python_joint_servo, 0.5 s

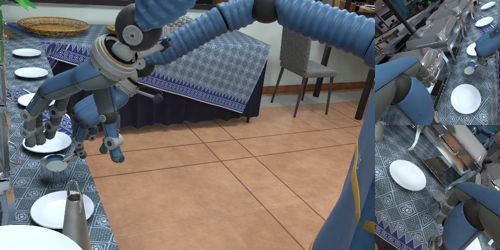R joints 103 19 41 66 -34 -20 -48, 875 -150 73, 16 -10 -98, 54 84 0, 24, tips 26 40 198, 28 109 200, 11 70 120, -18 65 106. L joints 150 -15 4 109 31 -3 -16, 712 145 276, 0 0 -100, -100 0 0, 154, tips 26 17 196, 37 -167 198, 7 -168 200, -22 -169 194. Torso joints 254. Camera 251 788 690, 29 -86 -41, -93 -36 10
right.servo_j([1.803, 0.331, 0.708, 1.155, -0.593, -0.353, -0.832])
right.gripper.move(0.024)
right.move_thumb(0.026, 0.040, 0.198)
right.move_index(0.028, 0.109, 0.200)
right.move_middle(0.011, 0.070, 0.120)
right.move_ring(-0.018, 0.065, 0.106)
left.servo_j([2.622, -0.255, 0.071, 1.905, 0.549, -0.060, -0.287])
left.gripper.move(0.154)
left.move_thumb(0.026, 0.017, 0.196)
left.move_index(0.037, -0.167, 0.198)
left.move_middle(0.007, -0.168, 0.200)
left.move_ring(-0.022, -0.169, 0.194)
torso.move(0.254)

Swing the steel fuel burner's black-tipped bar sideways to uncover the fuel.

right.servo_j([1.790, 0.331, 0.721, 1.130, -0.591, -0.365, -0.846])
right.move_thumb(0.027, 0.040, 0.198)
right.move_index(0.028, 0.110, 0.200)
right.move_middle(0.010, 0.070, 0.120)
right.move_ring(-0.018, 0.065, 0.107)
